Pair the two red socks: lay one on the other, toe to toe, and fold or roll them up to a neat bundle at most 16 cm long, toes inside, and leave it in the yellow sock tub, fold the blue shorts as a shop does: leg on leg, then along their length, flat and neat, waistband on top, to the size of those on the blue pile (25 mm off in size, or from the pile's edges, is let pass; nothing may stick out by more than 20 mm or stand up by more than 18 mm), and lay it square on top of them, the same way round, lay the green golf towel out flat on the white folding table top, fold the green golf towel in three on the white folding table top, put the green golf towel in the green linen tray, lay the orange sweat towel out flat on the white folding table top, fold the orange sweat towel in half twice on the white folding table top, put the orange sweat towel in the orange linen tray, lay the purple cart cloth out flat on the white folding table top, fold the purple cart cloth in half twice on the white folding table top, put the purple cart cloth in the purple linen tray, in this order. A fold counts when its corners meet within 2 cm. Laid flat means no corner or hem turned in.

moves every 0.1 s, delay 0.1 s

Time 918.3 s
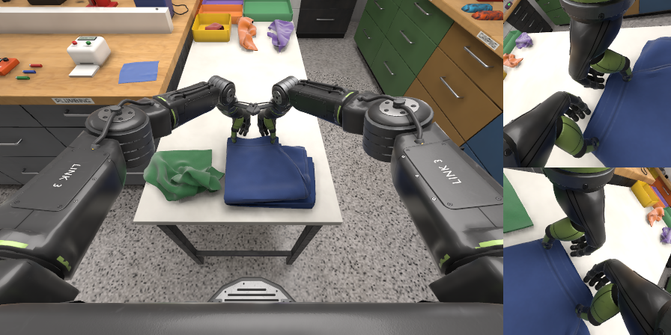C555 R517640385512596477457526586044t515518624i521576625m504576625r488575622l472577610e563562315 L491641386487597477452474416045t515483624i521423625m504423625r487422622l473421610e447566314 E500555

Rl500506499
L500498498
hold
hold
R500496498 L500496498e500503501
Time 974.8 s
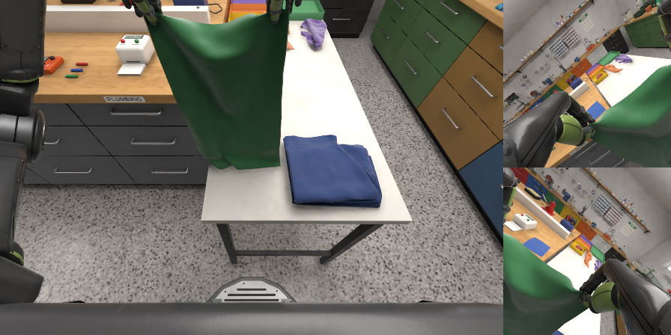C555 R513536367498596527492473596003t515535626i521551626m504554627r487548622l472549610e586504297 L456537367502596527492527404000t516463625i522448626m504450626r488453622l472451610e410555306 E500555

hold
hold
hold
hold
hold
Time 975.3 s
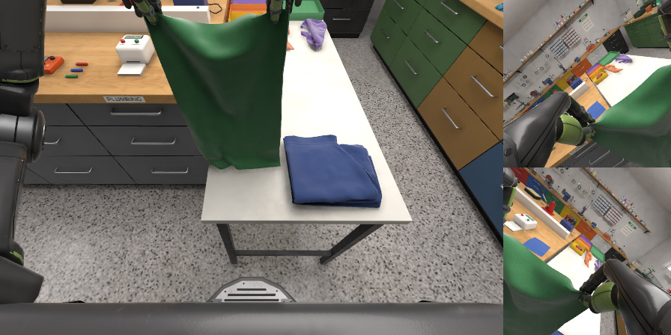C555 R513536367498596527492473596003t515535626i521551626m504554627r487548622l472549610e586504297 L456537367502596527492527404000t516463625i522448626m504450626r488453622l472451610e410555306 E500555

hold
hold
hold
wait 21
R501495498502500500500 L501494498502500500500
R502489497503500501500 L501489496503500499500
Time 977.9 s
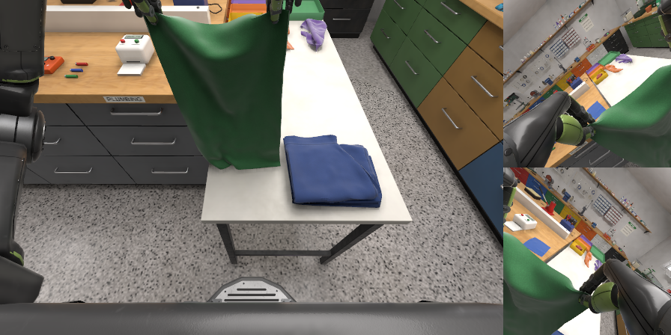C555 R513536367498596527492473596003t515535626i521551626m504554627r487548622l472549610e586504297 L456537367502596527492527404000t516463625i522448626m504450626r488453622l472451610e410555306 E500555

R502484496505500501500 L501483495505500499500
R503481495506500501500 L501479494507500500500
R504478494507500501500 L502477494507500500500
R506477495508500501500 L502476494508500499500
R507477495508500501500e506493491 L503476494508500499500
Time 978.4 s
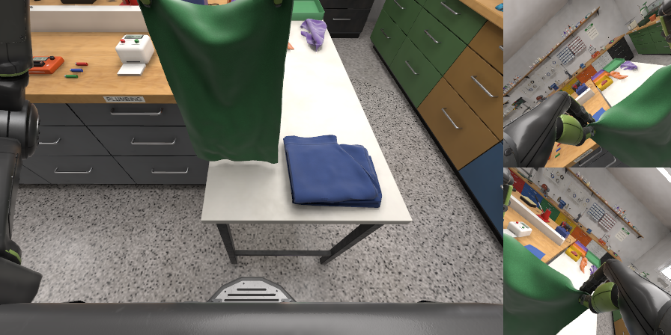C555 R514527365497593538492462592003t515536626i521552626m504554627r487548622l472549610e589502294 L457527365503593538492538408000t516463625i522448626m504450626r488453622l472451610e410551307 E500555

R508478494508500501500 L504477494508500500500
R509479494508500500500 L504478494508500500500
R509479494508500500500 L505479493508501499500
R510479494508500501500 L506478493508501499500
R512480494508500501500 L507479494508500499500
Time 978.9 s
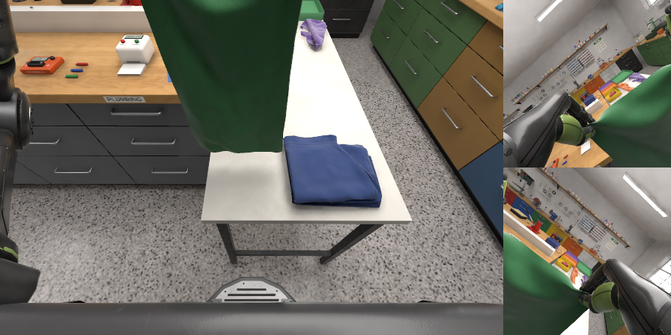C555 R518516364496586550493450586003t515536625i521552626m504555627r487548622l472549610e593499290 L459516363505587550492550414000t516463625i522448626m504450626r488453622l472451610e410547307 E500555

R513480494508500501500 L509480494508500499500
R514480494508499501500 L511481494509501499500
R515481493508499500500e514501488 L513481494509501499500
R516482493508499500500e514501488 L514482493508500500500e505492502
R515484494507500501500 L512484493507500500500
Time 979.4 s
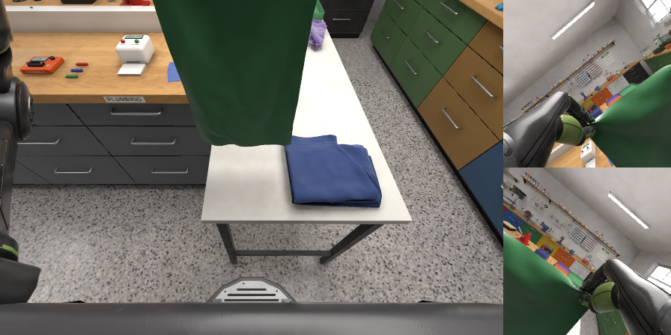C555 R524506362494578562493437578002t515536625i521552626m504555627r487548622l472549610e600500284 L464506361507578563492563423000t516463625i522447626m504449626r488453622l472451610e413544308 E500555

R513486495507500501500 L510487495506501499500
R509490496505500500500 L508491496505501499500
R506493497503500500500 L505493497
L501496498502500500500
hold
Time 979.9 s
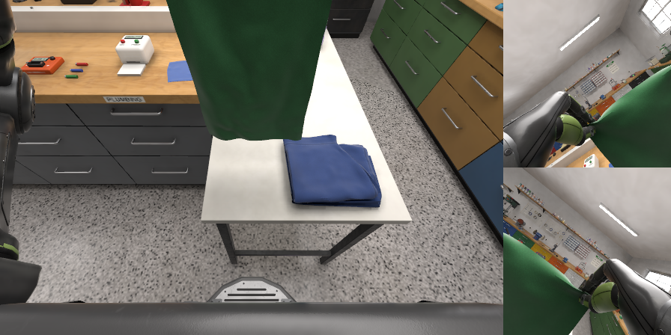C555 R531499360493571570493430571002t515536625i521552626m504555627r487548622l472549610e605501281 L469499360508571570492570429000t516463625i522447626m504449626r488453622l472451610e415541309 E500555

hold
hold
L500499498
hold
hold
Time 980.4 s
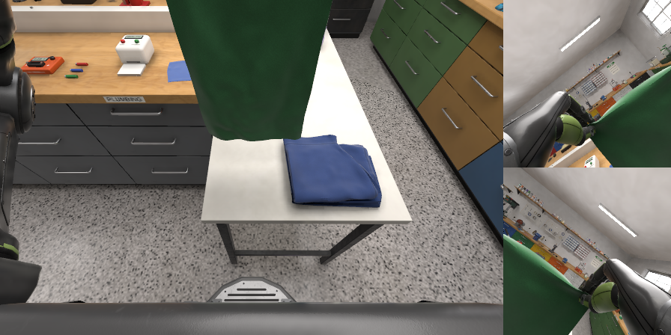C555 R531499360493571570493429570002t515536625i521552626m504555627r487548622l472549610e605501280 L469499360508570571492571430000t516462625i522447626m504449626r488453622l472451610e415541309 E500555

hold
hold
hold
hold
hold
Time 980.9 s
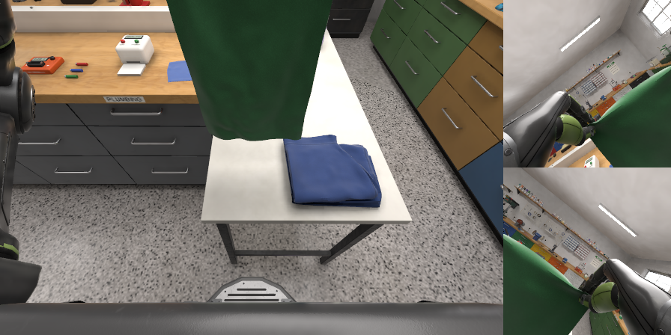C555 R531499360493571570493429571002t515536625i521552626m504555627r487548622l472549610e605501280 L469499360508570571492571430000t516462625i522447626m504449626r488453622l472451610e415541309 E500555

hold
hold
hold
B499496500
B497489500
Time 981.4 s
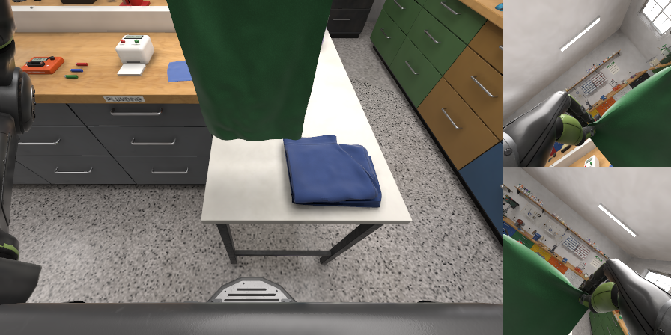C555 R531499360493571570493429571002t515536625i521552626m504555627r487548622l472549610e605501280 L469499360508570571492571430000t516462625i522447626m504449626r488453622l472451610e415541309 E500555

B495481500
B493474500
B492468500
B490461500
B489456500
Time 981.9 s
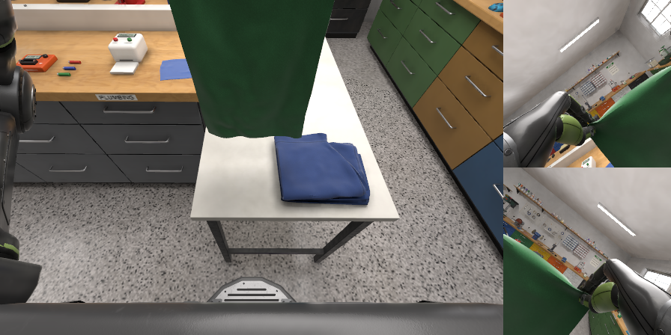C555 R531499360493571570493429571002t515536625i521552626m504555627r487548622l472549610e607502280 L470499359508570571492571430000t516462625i522447626m504449626r488453622l472451610e416541309 E500555

B487451500
B486447500
B485443500
B485441500
B484438500
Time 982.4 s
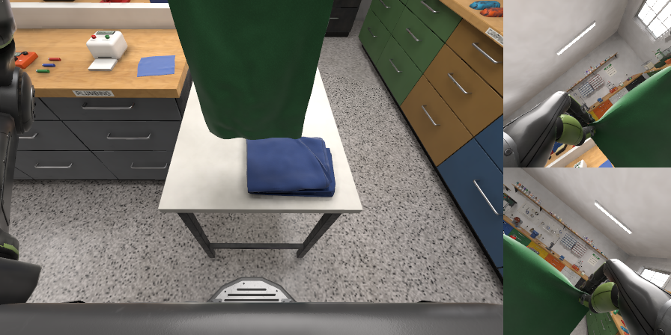C555 R531499360493571570493429571002t515536625i521552626m504555627r487548622l472549610e606501280 L469499360508570571493571430000t516462625i522447626m504449626r488453622l472451610e415541309 E500555

B484437499
B484437499
B484438500
B484439501
B485442500
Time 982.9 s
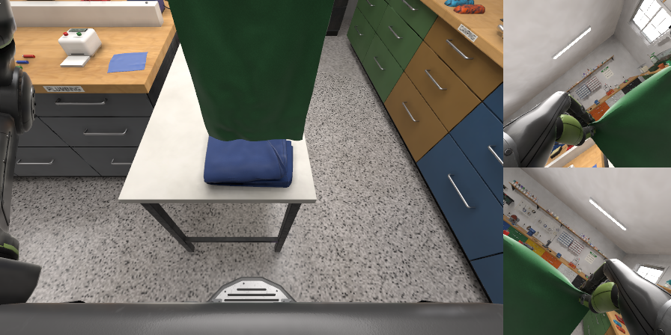C555 R531499360493571570493429571002t515536625i521552626m504555627r487548622l472549610e605501280 L469499360508570571492571430000t516462625i522447626m504449626r488453622l472451610e414541309 E500555

B486445500
B487449500
B488453500
B489459500
B491465500
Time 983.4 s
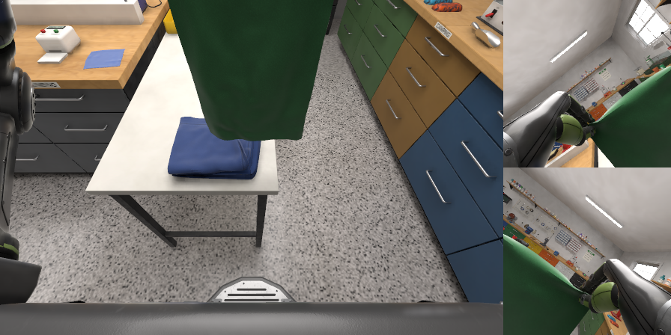C555 R531499360493571570493429570002t515536625i521552626m504555627r487548622l472549610e605501281 L469499360507570571492571430000t516462625i522447626m504449626r488453622l472451610e414541310 E500555

B493471500
B494478500
B496486500
B498493500
B500497501
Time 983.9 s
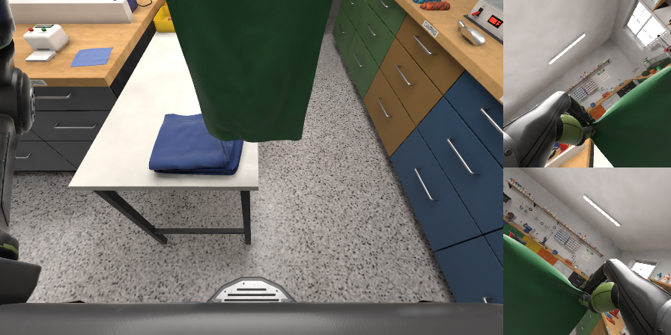C555 R530499360493571570493429571002t515536625i521552626m504555627r487548622l472549610e604501281 L469499360507570571492571430000t516462625i522447626m504449626r488454622l472451610e413542309 E500555

B500496505
B500491510
B500486515
B500481520
B501476525
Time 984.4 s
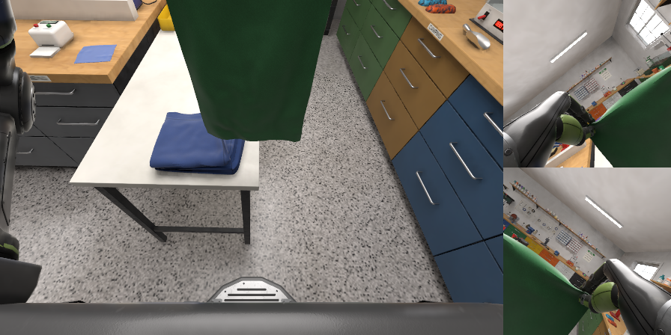C555 R531499360493571570493429571002t515536625i521552626m504555627r487548622l472549610e607501281 L469499360508570571493571430000t516462625i522447626m504449626r488453622l472451610e417541309 E500555

B501472530
B501468535
B501464540
B502460544
B502457547
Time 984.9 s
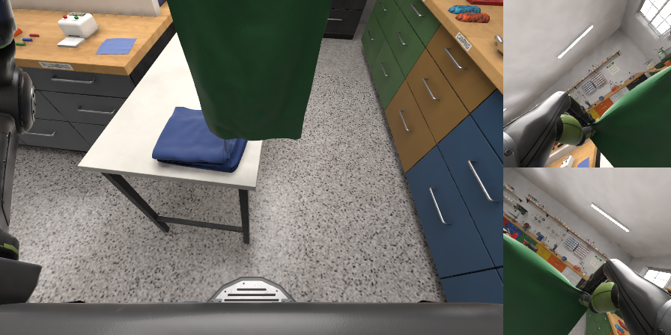C555 R531499360493571570493429571002t515536625i521552626m504555627r487548622l472549610e606501281 L469499360508570571493571430000t516462625i522447626m504449626r488453622l472451610e415541309 E500555

B502453551
B502450555
B503447558
B503445560
B503442563
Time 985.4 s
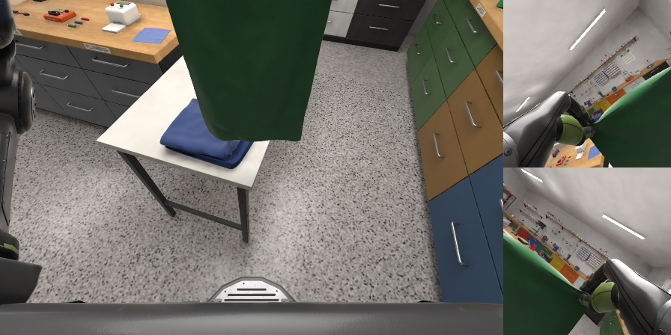C555 R531499360493571570493429570002t516536625i521552626m504555627r488548622l472549610e606501281 L469499360508570571492571430000t515462625i522447626m504449626r488453622l472451610e415541310 E500555

B504440565
B504438567
B504437569
B504436570
B504436570
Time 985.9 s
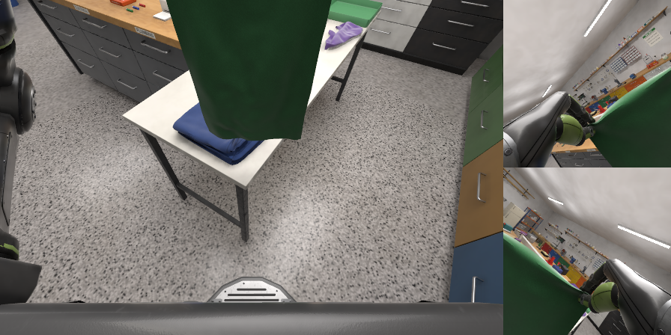C555 R531499361493571570493429570002t516536626i521552626m504554627r488548622l472549610e607501284 L469499360508570571492571430000t515462625i522448626m504449626r488453622l472451610e416541308 E500555

B504435571
B505434572
B505435571
B504436570
B504437569
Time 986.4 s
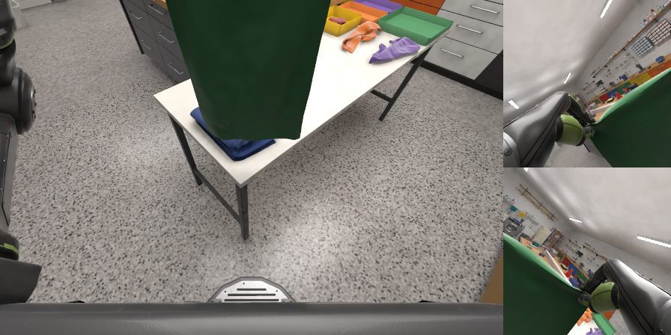C555 R531499361493571570493429570002t517536626i521552626m504554627r488548622l472549610e607501284 L469499360508570571492571430000t515462625i522448626m504448626r488453622l472451610e416542308 E500555

B504438568
B504439566
B503441564
B503444562
B503446559
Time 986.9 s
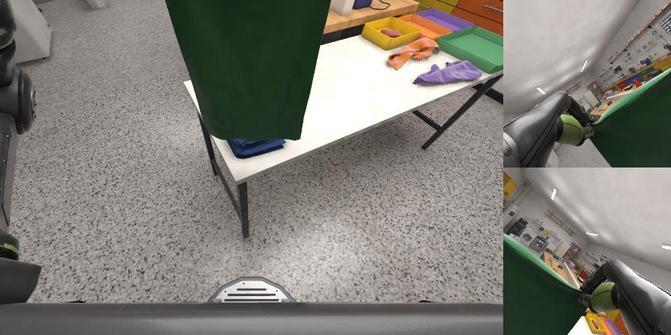C555 R531499361493571570493429571002t517536626i521552626m504554627r488547622l472549610e605501281 L469499360508570571492571430000t514462625i522448626m504448626r488453622l472451610e415541310 E500555

B503449556
B502452553
B502455549
B502459544
B501463540
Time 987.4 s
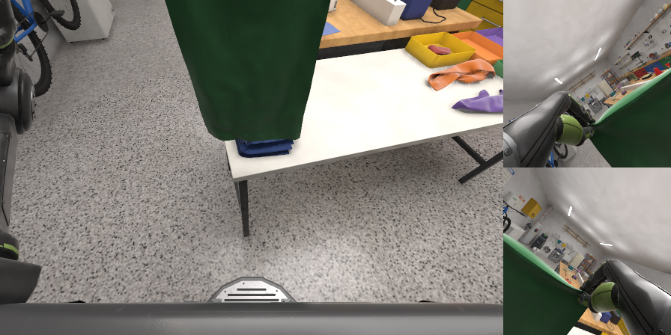C555 R531499360493571570493429571002t517536626i521552626m504554627r488547622l472549610e605501281 L469499360508570571492571430000t514462625i522448626m504448626r488453622l472451610e414541310 E500555

B501467536
B501471532
B501475527
B500479523
B500484518
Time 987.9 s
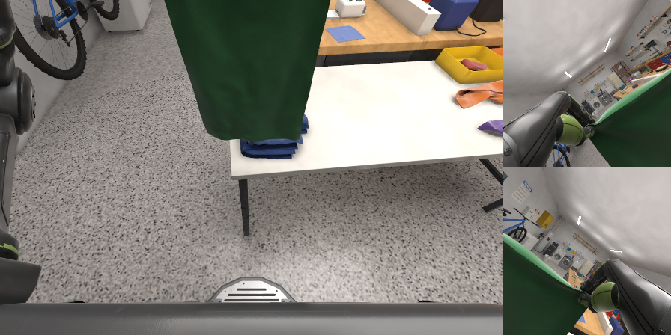C555 R531499360493571570493429571002t518536626i521552626m504553627r488547622l472549610e605501281 L469499360508570571492571430000t514462625i522448626m504448626r488453622l472451610e414541309 E500555

B500489512
B500494507
B500497503
B500496500
B499491499
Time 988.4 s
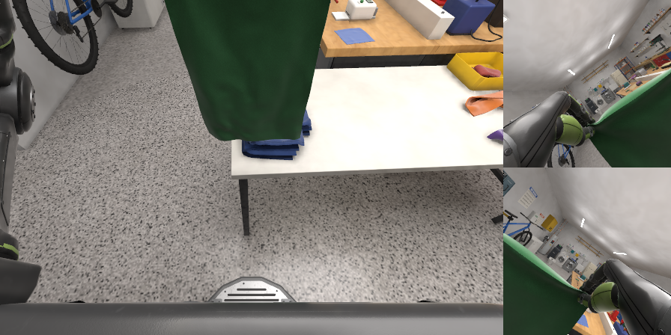C555 R531499360493571570493429570002t518536626i521552626m504553627r488547622l472549610e605501281 L469499360508570571492571430000t514462625i522448626m504448626r488453622l472451610e414541309 E500555

B498485500
B498479500
B497473500
B496468500
B496463500
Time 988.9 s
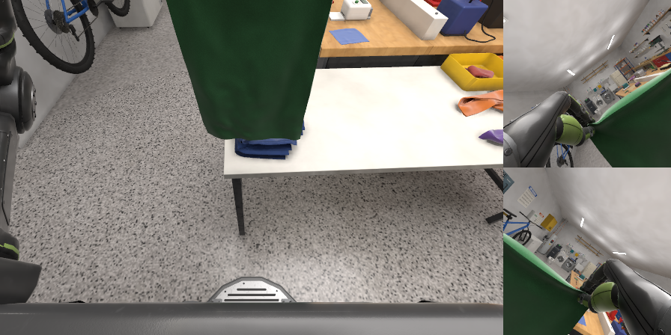C555 R531499360493571570493429570002t518536626i521552626m504553627r488547622l472549610e607502280 L470499360508570571492571430000t514462625i522448626m504448626r488453622l472451610e416541309 E500555

B496459499
B495455499
B494451500
B494447500
B494444500
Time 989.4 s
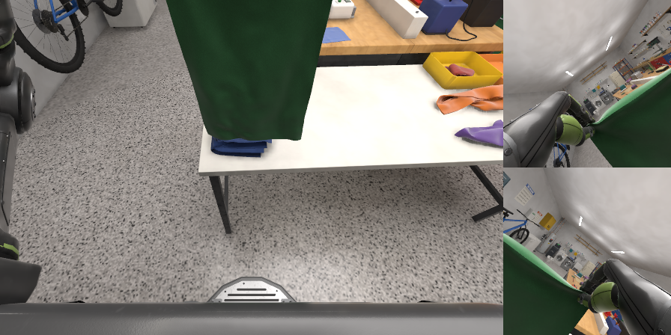C555 R531499360493571570493429571002t518536626i521552626m504553627r488547622l472549610e606501280 L469499360508570571493571430000t514462625i522448626m504448626r488453622l472451610e416541309 E500555

B493440500
B493439500
B493437499
B493436499
B493436500
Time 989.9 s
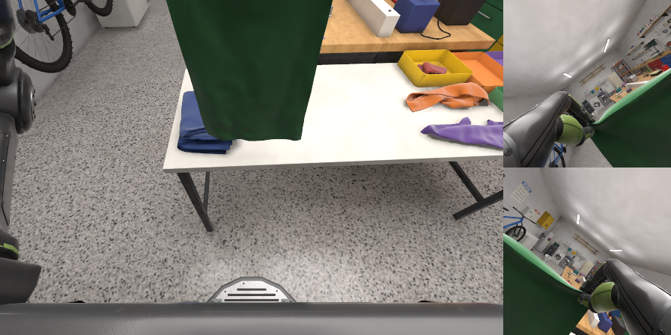C555 R531499360493571570493429570002t518536626i521552626m504553627r488547622l472549610e606501280 L469499360508570571492571430000t514462625i522448626m504448626r488453622l472451610e415541309 E500555

B493436500
B493437500
B493437500
B493439499
B493440499
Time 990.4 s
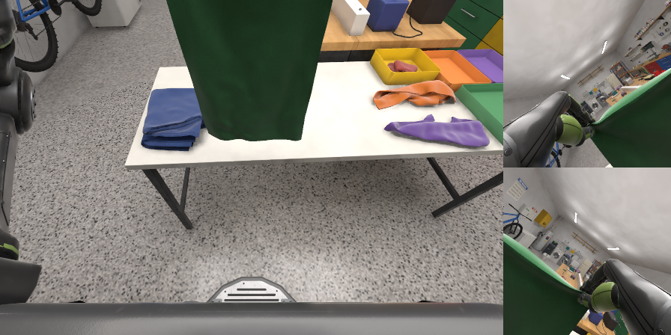C555 R531499360493571570493429570002t518536626i521552626m504553627r488547622l472549610e605501280 L469499360508570571492571430000t514462625i522448626m504448626r488453622l472451610e415541309 E500555

B493443500
B494446500
B495450500
B495454500
B495458500
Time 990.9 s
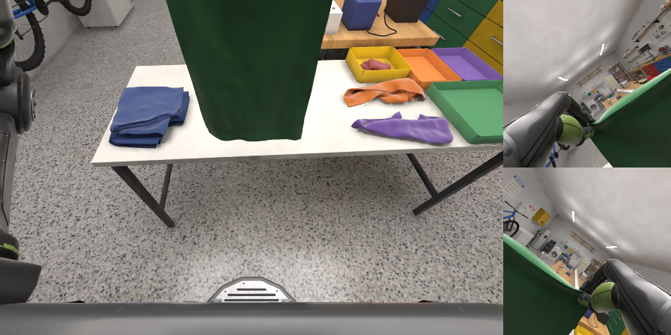C555 R531499360493571570493429570002t518536626i521552626m504553627r488547622l472549610e605501281 L469499360508570571492571430000t514462625i522448626m504448626r488453622l472451610e414541310 E500555

B496462500
B496468500
B497473500
B497478499
B498484500
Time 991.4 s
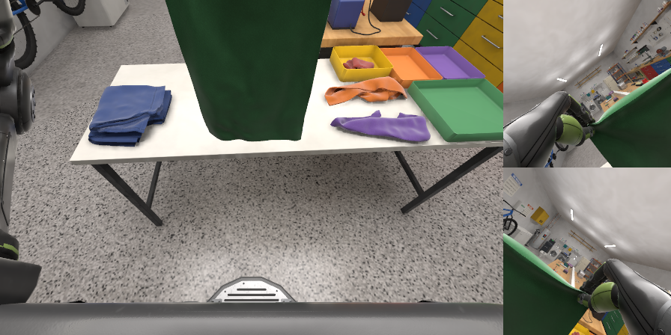C555 R531499360493571570493429570002t518536626i521552626m504553627r488547622l472549610e604501281 L469499360507570571492571430000t514462625i522448626m504448626r488453622l472451610e414541309 E500555

B499490500
B500495500
hold
hold
hold
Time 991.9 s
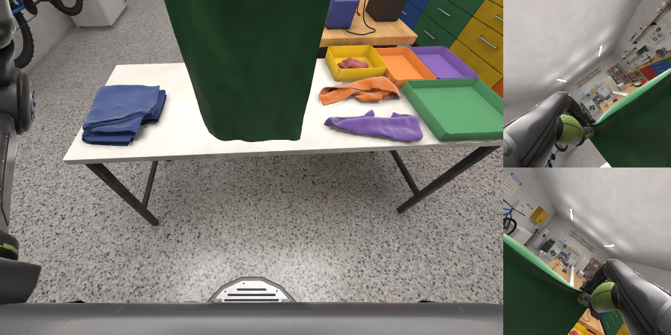C555 R530499360493571570493429570002t518536626i521552626m504553627r488547622l472549610e605501281 L469499360508570571492571430000t514462625i522448626m504448626r488453622l472451610e414541309 E500555

hold
hold
hold
hold
hold
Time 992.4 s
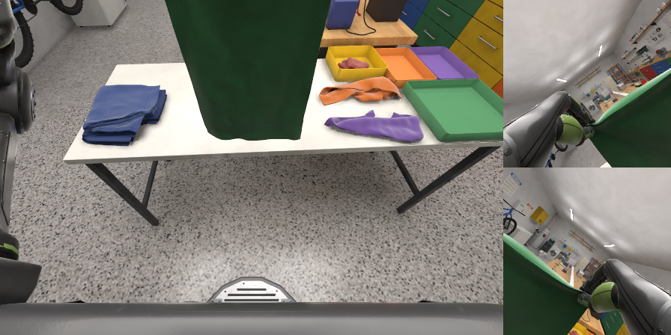C555 R531499360493571570493429570002t518536626i521552626m504553627r488547622l472549610e605501280 L469499360508570571492571430000t514462625i522448626m504448626r488453622l472451610e415541309 E500555

hold
hold
hold
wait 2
R500502499 L500502499
R500508499e500509501 L500508499e500510500
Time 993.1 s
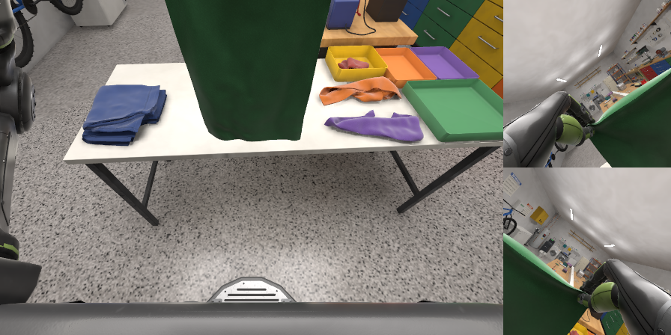C555 R531499360493571570493429570002t518536626i521552626m504553627r488547622l472549610e605501280 L469499360508570571492571430000t514462625i522448626m504448626r488453622l472451610e415541309 E500555

R500515499e499517501 L499515499e500517500
R500521498e500522501 L499521498e500523500
R499523498e500522502 L500523498e499524500
R500522498e500521501 L500521498e499522500
R500519499e500521501 L500519499e500520500
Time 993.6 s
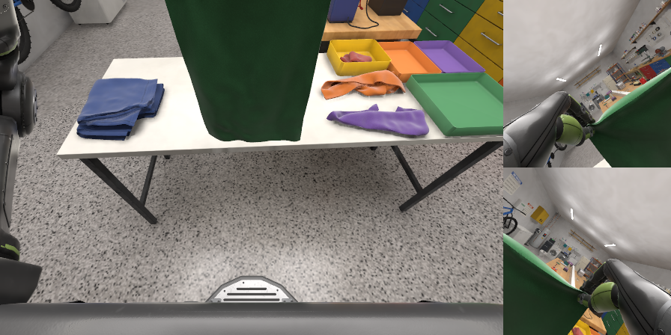C555 R531501360493571570493429570002t518536626i521552626m504553627r488547622l472549610e606501281 L469501360508570571492571430000t514462625i522448626m504448626r488454622l472451610e414542309 E500555

R500518499e499520501 L500518499e501520500
R499520499e500521501 L500519499e500521500
R499519498e499520501 L499519499e500521500
R500518498e500520500 L499518499e500520500
R500517498e500520500 L500518498e500520500
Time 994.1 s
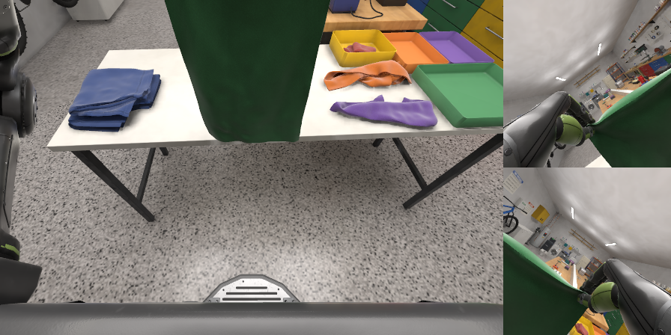C555 R531501360493571570493429570002t518536626i521552626m504553627r488547622l472549610e606501281 L469501360508570571492571430000t514462625i522448626m504448626r488453622l472451610e414542309 E500555

R500518499e500521501 L500519498e500520500
R500516499e499519500 L500516499e501518500
R500510499e498514499 L500509499e502512501
hold
hold
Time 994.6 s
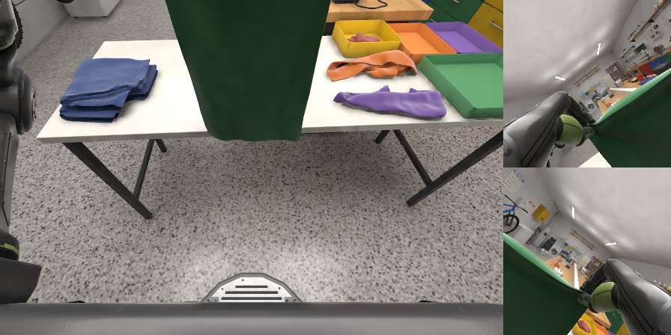C555 R531499361493571570493430571002t518536626i521552626m504553627r488547622l472549610e605501281 L469499360508570571492571430000t514462625i522448626m504448626r488454622l472451610e415541310 E500555

hold
hold
hold
R500500499 L499501499
R498506500498499500500 L498506499498500500500
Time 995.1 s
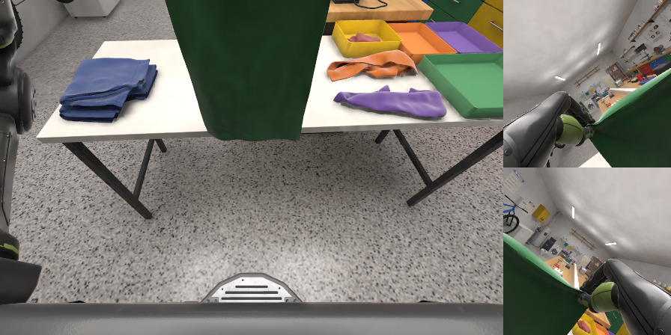C555 R531499361493571570493429570002t518536626i521552626m504553627r488547622l472549610e605501281 L469499360508570571492571430000t514462625i522448626m504448626r488453622l472451610e415541310 E500555

R497514501495499499500 L496514500495499500500
R495523503493499499500 L494523501493499501500
R493530505491498499500 L493530502491499501500
R493535506490498499500 L493534503489498501500
R494537505489498499500e497506509 L493538503488498501500
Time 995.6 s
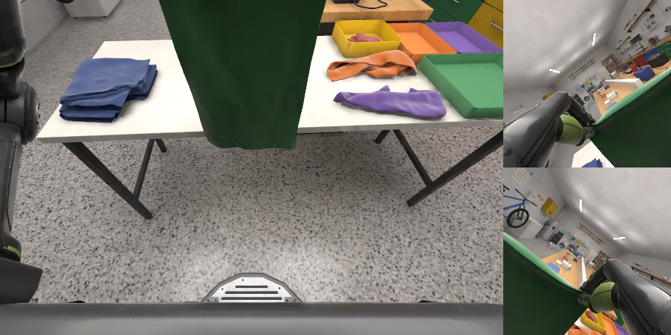C555 R528512362492579561490439578002t518536626i521552626m504553627r488547622l472549610e605504284 L466512361506579562493562422000t514463625i522449626m504448626r488453622l472451610e413546309 E500555

R495538505489498498500e496506509 L493538503489499501500
R495537505490498498500e495508511 L493538503489499501500
R496538505490499499500e496510512 L495538504489498501500
R498538506490499499500e496510512 L496538505490498501500
R499538506490499498500e495511511 L498538504490499501500
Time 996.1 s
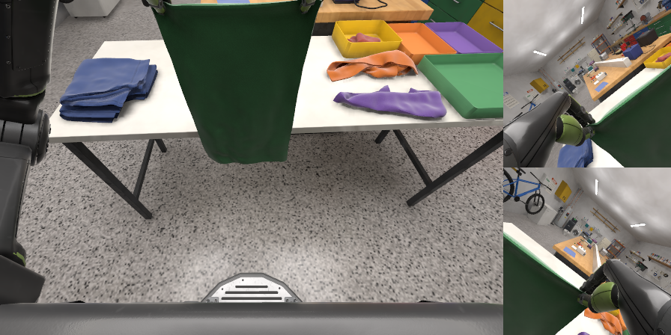C555 R526534365493590544487456589002t518535626i521552626m504553626r488547622l472549610e603508290 L463534363503590544495544410000t514463625i522449626m504448626r488453622l472451610e410556307 E500555

R500539506490500498500e495512511 L499538504490500501500
R500539506491500499500e495512512 L499539504490499501500i498511496
R499537506491500499500 L499538505491499501500
R500538505491500498500 L500538505491499500500
R501539504492500498500 L500539505491500500500
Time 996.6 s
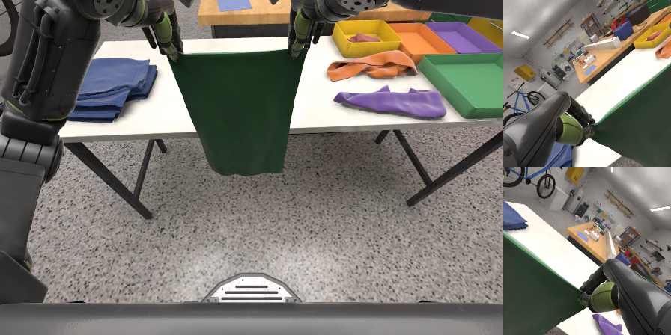C555 R525558369496597525485475596002t518535626i521552626m504552626r488547622l472549610e599516297 L463558365501597525496525403000t514463625i522449626m504448626r488453622l472451610e409568304 E500555

R501539504492501499500 L500539505492500501500
R500537505492501499500e492513511 L500538505492499501500m500506497
R500533505493501499500e492510509 L500533505493499500500
R500528504495501499500 L499528504495500500500
R501520502496501499500 L500520503497500500500i498511496
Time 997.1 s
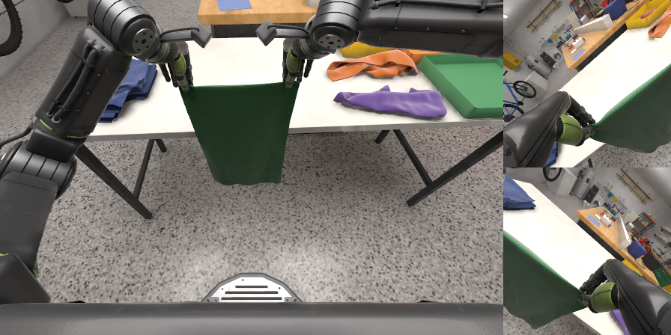C555 R525576371498599512486488598002t518535626i521551626m504552626r488547622l472549610e597521301 L463577368501599512496512401000t514463625i522449626m503449626r488453622l472451610e410574302 E500555

R501513501 L500513501498500500500
R501506499499500500500 L500505500
hold
hold
hold
